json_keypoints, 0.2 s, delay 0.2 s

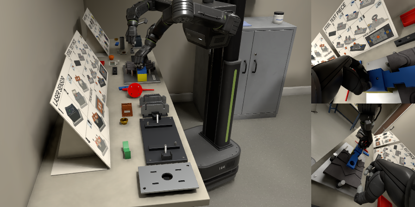R 398 -246 136, 0 -1 -100, 53 85 0, 20, tips 13 17 90, 14 62 92, 5 37 62, -8 34 56, -18 33 50. L 456 -26 91, -1 -1 -100, -99 -13 1, 26, tips 15 -20 104, 18 -58 105, 3 -59 105, -11 -54 102, -24 -56 92. Base. Camera 1083 1339 644, -41 -78 -47, -89 47 0
{"right": {"points": [398.5, -245.8, 256.2, 387.7, -263.3, 136.2, 409.1, -229.5, 136.1], "thumb": [13.5, 16.7, 90.2], "index": [13.7, 62.0, 91.6], "middle": [5.1, 36.8, 62.2], "ring": [-8.3, 33.7, 55.6], "little": [-17.6, 33.0, 49.9]}, "left": {"points": [457.7, -24.9, 210.5, 433.4, -29.0, 90.8, 478.8, -23.2, 90.2], "thumb": [15.0, -20.1, 103.9], "index": [18.0, -57.9, 105.0], "middle": [3.2, -59.1, 105.0], "ring": [-11.0, -53.8, 102.3], "little": [-23.5, -56.2, 91.7]}, "base": [0.0, 0.0, 0.000]}

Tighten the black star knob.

{"right": {"points": [398.6, -246.0, 256.0, 387.8, -263.7, 136.1, 409.3, -229.6, 135.9], "thumb": [13.4, 16.7, 90.2], "index": [13.7, 61.5, 91.5], "middle": [5.2, 36.8, 62.3], "ring": [-8.3, 33.8, 55.8], "little": [-17.5, 33.0, 50.0]}, "left": {"points": [458.0, -24.7, 213.8, 447.0, -25.0, 93.9, 467.0, -25.3, 93.7], "thumb": [17.9, -61.7, 83.7], "index": [16.9, -33.0, 96.2], "middle": [4.3, -43.5, 100.3], "ring": [-9.6, -48.9, 100.1], "little": [-23.6, -51.2, 91.7]}}
